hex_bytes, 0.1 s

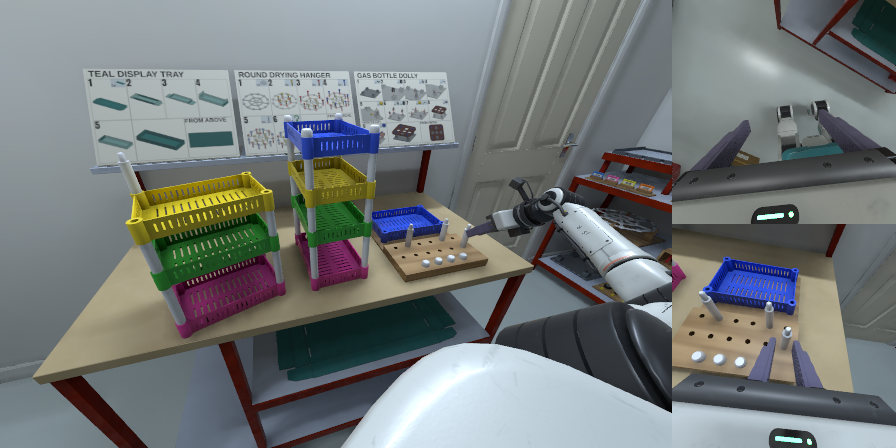R 450 419 674, -20 71 68, 96 1 27, 30. L -238 298 -47, 0 100 0, 63 0 77, 128. Base. Head -51 30. Camera 530, 0 50 87, 100 0 0

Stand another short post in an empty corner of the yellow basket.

800800800800800800C34800800800800800800000800800800800800
